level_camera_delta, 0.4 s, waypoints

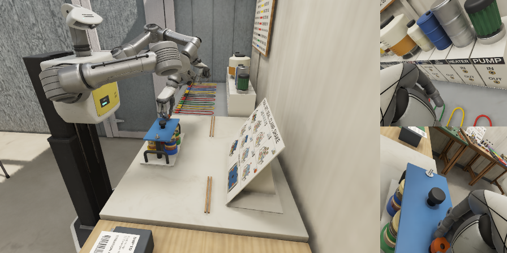R -129 438 988, -1 100 0, -61 -1 -80, 19, tips 15 30 134, 26 64 135, 7 67 135, -11 46 60. L 82 365 1356, 0 100 0, -76 0 -65, 19, tips 16 -26 123, 17 -76 123, 7 -47 80, -11 -43 71. Base. Camera 583, -1 46 89, 100 2 0

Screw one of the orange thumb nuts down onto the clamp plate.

R497503500501605500485t502536485i497484494m499483492r500500500 L500500500500500500501t500500500i500500500m500500500r500500499 B500500500
